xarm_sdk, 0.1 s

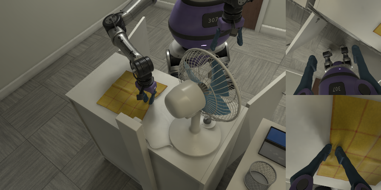R 546 -422 817, 0 0 -100, -63 -77 0, 12. L 492 -62 1017, 0 0 -100, 0 -100 0, 100. Camera 1214 -428 1617, -66 -1 -75, 12 98 -13
right.set_servo_cartesian([545.9, -421.6, 816.9, -179.9, -0.1, -39.3])
right.set_gripper_position(104)
left.set_servo_cartesian([492.1, -62.3, 1017.2, 180.0, 0.0, 0.1])
left.set_gripper_position(850)

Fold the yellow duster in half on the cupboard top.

right.set_servo_cartesian([541.0, -427.6, 815.9, -180.0, -0.1, -39.4])
right.set_gripper_position(53)
left.set_servo_cartesian([492.1, -62.5, 1017.4, 180.0, 0.0, 0.1])
